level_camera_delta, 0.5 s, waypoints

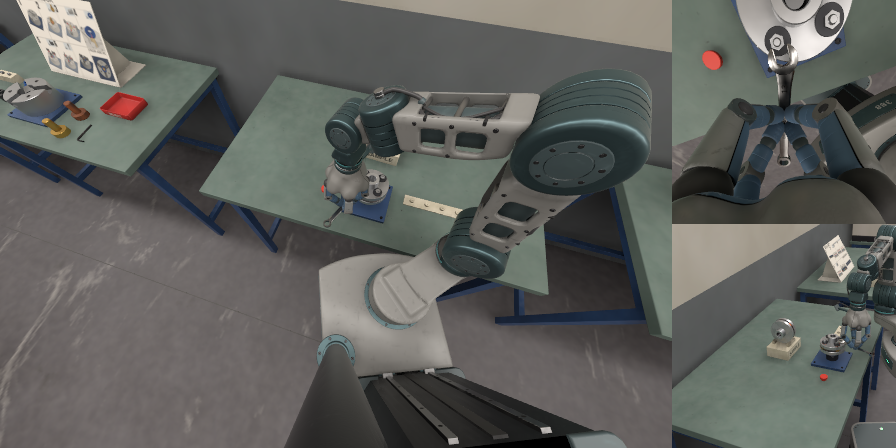R 27 549 323, 0 100 0, 9 0 -100, 7, tips 0 -13 157, 14 0 157, 0 13 158, -12 0 158. Base. Camera 684, 0 91 42, 100 0 0

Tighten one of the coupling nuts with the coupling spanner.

R496512502500505500493t500529479i458500464m500457463r542500463 B500500500
